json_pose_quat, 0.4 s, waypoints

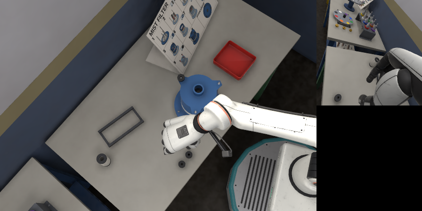R 574 80 1102, 2 -1 -100, 84 53 1, 21, tips 22 36 176, 21 96 178, 9 62 105, -14 57 94, -30 55 84. Camera 474 298 2308, 18 -27 -95, -95 -29 -9
{"arm": {"position": [0.574, 0.080, 1.102], "rotation": [0.010, 0.482, 0.876, 0.001], "gripper": 0.021, "thumb": [0.022, 0.036, 0.176], "index": [0.021, 0.096, 0.178], "middle": [0.009, 0.062, 0.105], "ring": [-0.014, 0.057, 0.094], "little": [-0.030, 0.055, 0.084]}}

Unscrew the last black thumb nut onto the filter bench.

{"arm": {"position": [0.615, -0.074, 1.116], "rotation": [0.002, 0.536, 0.844, 0.000], "thumb": [0.021, 0.037, 0.176], "middle": [0.009, 0.061, 0.105]}}
